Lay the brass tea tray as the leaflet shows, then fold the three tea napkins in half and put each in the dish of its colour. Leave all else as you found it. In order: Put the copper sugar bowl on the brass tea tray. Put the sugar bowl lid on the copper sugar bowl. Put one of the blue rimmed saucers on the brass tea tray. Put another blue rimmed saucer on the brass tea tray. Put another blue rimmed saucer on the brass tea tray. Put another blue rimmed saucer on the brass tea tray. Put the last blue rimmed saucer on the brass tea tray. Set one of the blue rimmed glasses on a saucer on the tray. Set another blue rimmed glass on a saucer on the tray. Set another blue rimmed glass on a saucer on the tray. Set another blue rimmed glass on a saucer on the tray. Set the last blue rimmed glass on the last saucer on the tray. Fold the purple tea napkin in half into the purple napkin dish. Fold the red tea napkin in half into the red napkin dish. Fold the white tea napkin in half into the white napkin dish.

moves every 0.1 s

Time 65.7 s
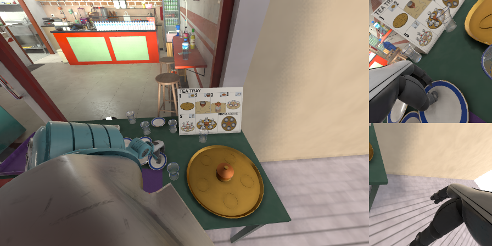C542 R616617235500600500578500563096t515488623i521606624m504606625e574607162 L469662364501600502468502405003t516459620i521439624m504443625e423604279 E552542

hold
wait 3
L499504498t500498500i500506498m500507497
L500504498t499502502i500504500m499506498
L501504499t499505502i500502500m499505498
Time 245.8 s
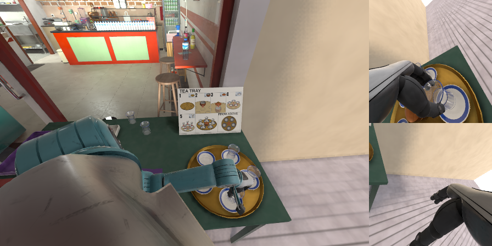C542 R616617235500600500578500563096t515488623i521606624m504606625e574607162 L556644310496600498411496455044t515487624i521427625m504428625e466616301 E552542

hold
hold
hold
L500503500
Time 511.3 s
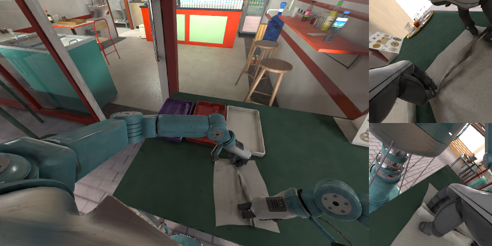C546 R560632277499600500401499511033t515524624i521572625m504572625e628557228 L555632323502600500401502511000t512453621i521443625m504442625e459581325 E528546

R504502500t499493500i500503500
R504502500t499488500i500505500m500504500
R505502500i500502500m500502500
R505502500t500485500i500505500m500505500e501497499
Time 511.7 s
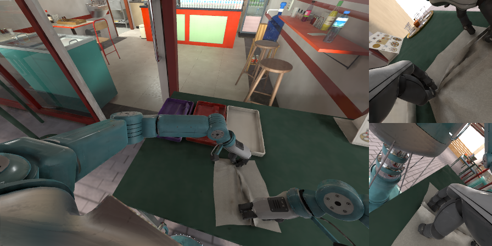C546 R561632277499600500401499511042t515519623i521576625m504576625e629557227 L555632323502600500401502511000t512453621i521443625m504442625e459581325 E528546

R504502500t500487500
R503501500t500488501
R502500500t500492501
R502498500
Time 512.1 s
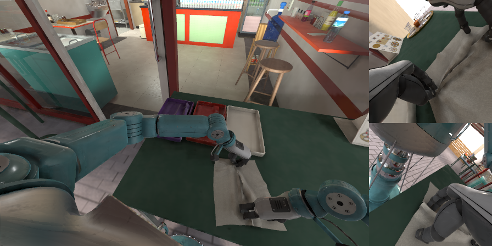C546 R562632276499600500401499511057t514508624i521580625m504579625e629556227 L555632323502600500401502511000t512453621i521443625m504442625e459581325 E528546

R501496500t501505500i500497500m500499500
Rt501518499i500491499m500496499
Rt500505500i500501500m500501500
R500500501t500504500i500498500m500498500
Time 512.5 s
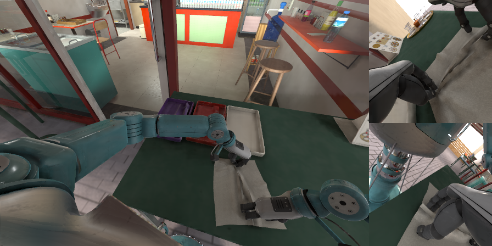C546 R562631276499600500401499511043t515517624i521574625m504577625e629556227 L555632323502600500401502511000t512453621i521443625m504442625e459581325 E528546

Rt500496501i500506501m500503501
Rt500499500
R499498500t500502500i500499500m500499500
R498493500i500498500m500498500
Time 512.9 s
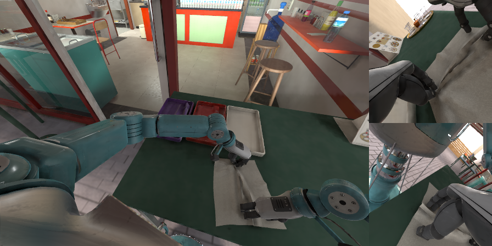C546 R562631276499600500401499511050t515514625i521579626m504579625e629555227 L555632323502600500401502511000t512453621i521443625m504442625e459581325 E528546

R496491501t500505500i500495500m500495500
R493494502t500505500i500495500m500495500
R492497502t500510500i500490500m500490500
R491499502t500502500i500497500m500498500
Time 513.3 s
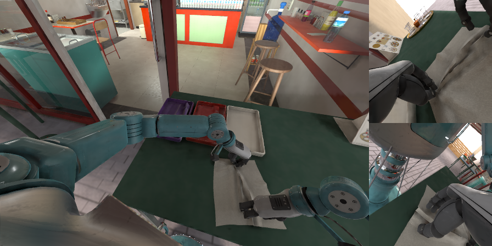C546 R559628277499600500401499511037t515520625i521572626m504573625e629555228 L555632323502600500401502511000t512453621i521443625m504442625e459581325 E528546

R493500501t501509498i500494499m500497499
R497502500t500501500i500497500m500498500
R499504500t500504500i500495500m500495500
R500506501
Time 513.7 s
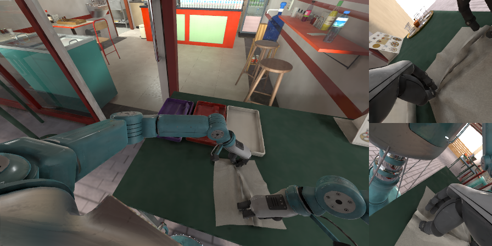C546 R558629277499600500401499511027t515525624i521567625m504569625e628555229 L555632323502600500401502511000t512453621i521443625m504442625e459581325 E528546

R500507501t500504500m500496500
R501507500t501510498i500493498m500497499
R502507499t500501500i500499500m500498500
R502507500t500506499i500496499m500498500
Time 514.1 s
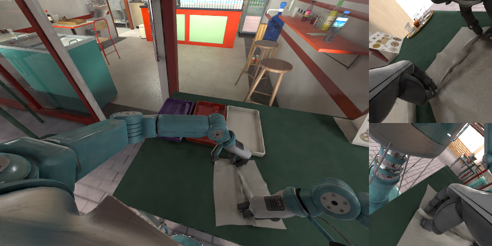C546 R558632277499600500401499511016t516532623i521561624m504564625e628557229 L555632323502600500401502511000t512453621i521443625m504442625e459581325 E528546

R501505500t501512496i499492497m500495498
R500503500t499498500i500502500m500500501
Rt499500500i500501501m500499500
R502501500t500507498i500497499m500497499
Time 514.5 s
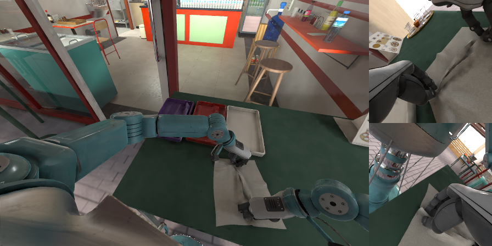C546 R558633277499600500401499511010t516536622i521560624m504561624e628557229 L555632323502600500401502511000t512453621i521443625m504442625e459581325 E528546

R504501500t502519493i499487496m500494498
R504501500t503524489i499483493m500491496
R503500500t502519491i500486494
R503501500t502519491i500485494m500494498
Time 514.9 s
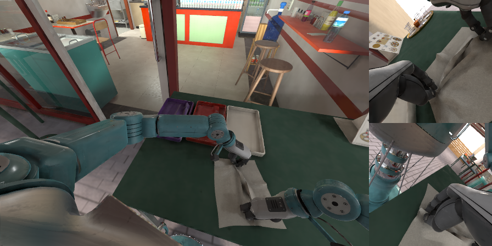C546 R560633277499600500401499511000t516543620i520556623m504556622e628557228 L555632323502600500401502511000t512453621i521443625m504442625e459581325 E528546

R503501500
Rt502519491m501494498
Rt502520490i498484493m501493497
R501501500t502521490i498483493
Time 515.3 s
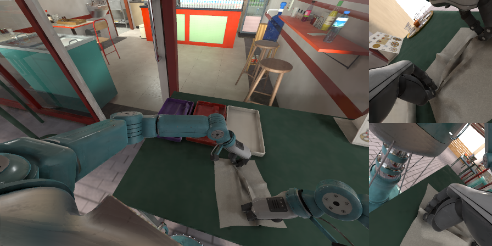C546 R560633277498600500401498511000t517544621i521556623m504556623e628557228 L555632322502600500401502511000t512453621i521443625m504442625e459581325 E528546

Rm500493497
hold
Rm500493497
Rt504522489i502482492
Rm501493497
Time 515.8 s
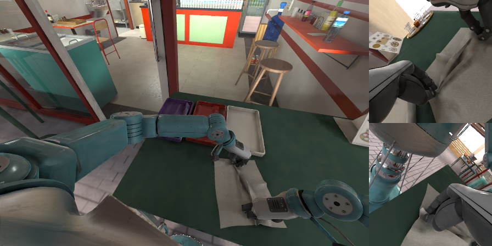C546 R560633276499600500401498511000t515543621i518555624m503555623e628557228 L555632323502600500401502511000t512453621i521443625m504442625e459581325 E528546

hold
Rm501492497
hold
R500500500t502523489 L497504501
R500497500 L497501501
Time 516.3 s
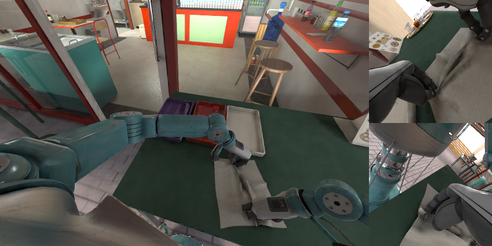C546 R560632277499600500401499511000t517543622i521555624m504555624e628557228 L555632322502600500401501511000t512453621i521443625m504442625e459581325 E528546

R500494500500500499500 L498498501500499502500
R499492500500499499500i498481492 L498494501
R499490499t502523488m501491496 L499490501500499500500
R500489499499499500500t502524488e501491502 L500488501500499500500
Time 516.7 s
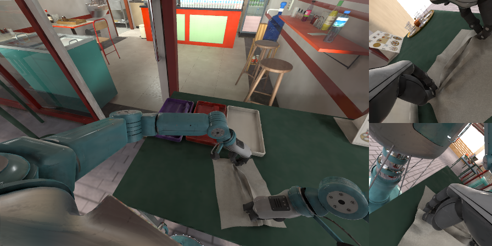C546 R560629276500600500400500510000t518543622i524554625m505555624e629555228 L554629322500600500400500510000t512453621i522444625m504442625e459580325 E528546

R500488500499499500500 L501486500500498500500
R499487501500498500500 L501485501500498500500
R499485501500497500500t501525487m500490495 L501484501500498500500e501491505
R499483501500497500500 L502483501500498500500e502490506
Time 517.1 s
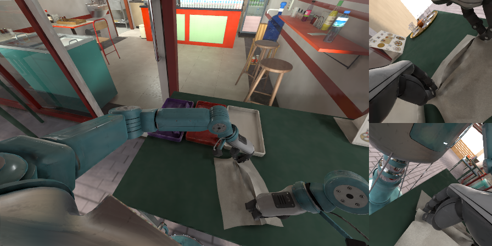C546 R560623277500600500400500506000t518543622i524553625m505555624e629552228 L555623322500600500400500507000t512453621i522444625m504442625e459577327 E528546

R498481501500498500500 L503482502500497500500
R499481501500498500500 L503481503
R498480501 L503480503500499500500
R497481502 L503481503
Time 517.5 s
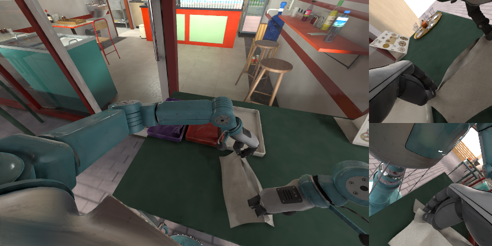C546 R559614277500600500400500504000t517543622i524553625m505555624e630548228 L556614323500600500400500504000t512453621i522444625m504442625e460573329 E528546

R496481502500501500500 L503481504
R496481502500502500500 L503481505500502500500
R495481503500503500500 L503480505500503500500
R494481503499503500500e499488504 L503480504500503500500
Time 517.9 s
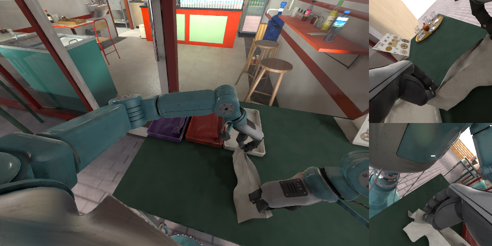C546 R557606278500600500400500507000t517543622i524553625m505555624e630545229 L557606325500600500400500507000t512453621i522444625m504442625e462569330 E528546

R494481503499503500500e499487505 L504481504500503500500
R493482504500504500500 L504482504500504500500
R493484504500504500500 L504484504500504500500
R493484504500505500500t502526487i496482491 L505484504500505500500
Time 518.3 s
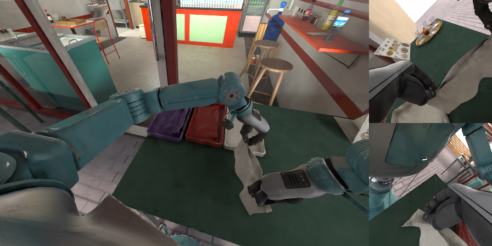C546 R554599280500600500401500512000t517543622i524553625m505555624e629540231 L559599326500600500401500512000t512453621i522444625m504442625e464565331 E528546

R493486504500505500500 L505487503500505500500
R493488504500506500500 L504488503500506500500
R494490504500505500500i500480491 L504490503500505500500
R495491503500505501500m500491496 L504490502500505500500
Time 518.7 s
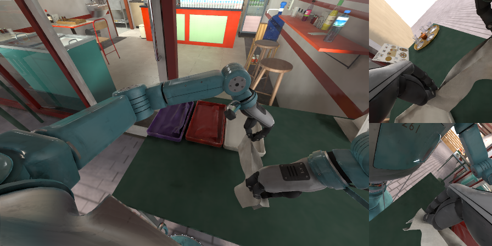C546 R552594282500600500402500520000t515543622i520554625m505554624e629537232 L561594328500600500402500520000t512453621i522444625m504442625e468562332 E528546

R495492503500504501500 L504492501500504500500
R496493503500504500500 L503493502500504500500
R497495502m500490495 L502496502
L501498501
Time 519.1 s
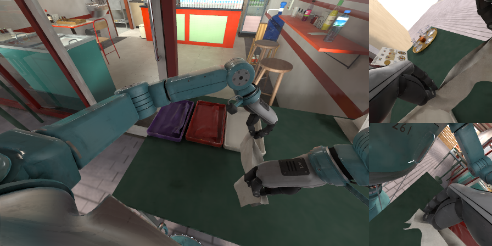C546 R550591283500600500403500524000t516543622i523553625m504554625e628535233 L562591328500600500403500525000t512453621i522444625m504442625e470560331 E528546

hold
Rt503526487
hold
hold
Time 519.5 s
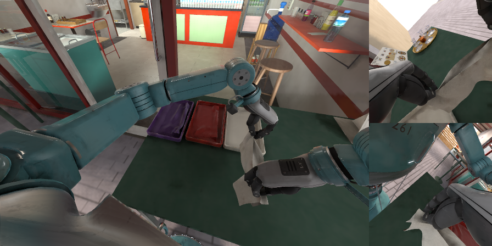C546 R550591283500600500403500524000t516543622i523553625m503553624e628535233 L562591328500600500403500524000t512453621i522444625m504442625e470560331 E528546

R500500500500501500500
hold
Rt503526487
hold
hold
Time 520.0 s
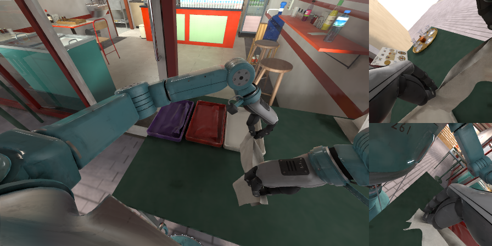C546 R550591283500600500403500525000t516543623i523553625m503553624e628535233 L562591328500600500403500524000t512453621i522444625m504442625e470560331 E528546

hold
hold
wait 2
B501494500
B504481500
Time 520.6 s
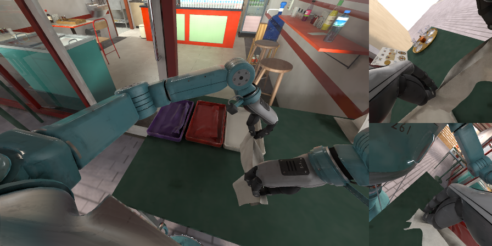C546 R550591283500600500403500525000t516543623i523553625m503553624e629535233 L562591328500600500403501524000t512453621i522444625m504442625e470560331 E528546

B508466500
B511454499
R502501499 B513446499
B513443500
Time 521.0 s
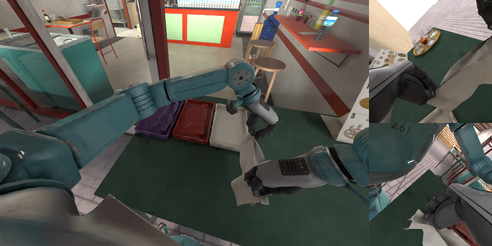C546 R550591283500600500403500525000t516543623i523553625m503553624e628535233 L562591328500600500403500524000t512453621i522444625m504442625e470560331 E528546

B513444500
B511449500
B509459500
B506472500
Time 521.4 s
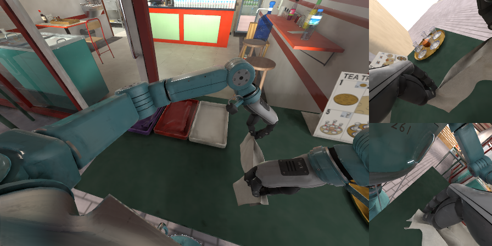C546 R550592283500600500403500525000t516543623i523553625m503553624e627535233 L562591328500600500403500524000t512453621i522444625m504442625e469560332 E528546

B503487500
hold
hold
L499500501
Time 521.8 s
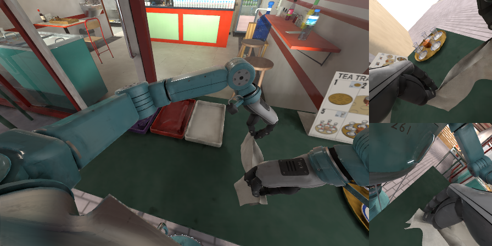C546 R550591283500600500403500525000t516543623i523553625m503553624e628535233 L562591328500600500403500524000t512453621i522444625m504442625e470560331 E528546

hold
hold
hold
hold
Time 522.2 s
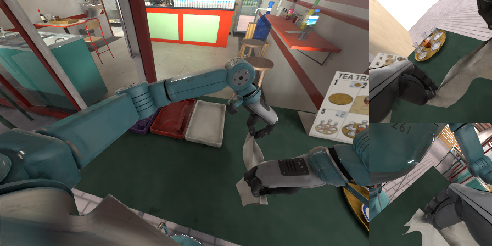C546 R550591283500600500403500525000t516543623i523553625m503553624e628535233 L562591328500600500403500524000t512453621i522444625m504442625e470560331 E528546

R500500500 L500500500
hold
hold
hold
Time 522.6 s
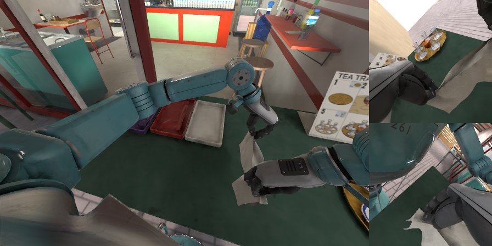C546 R550591283500600500403500525000t516543623i523553625m503553624e628535233 L562591328500600500403500524000t512453621i522444625m504442625e470560331 E528546

hold
hold
hold
hold
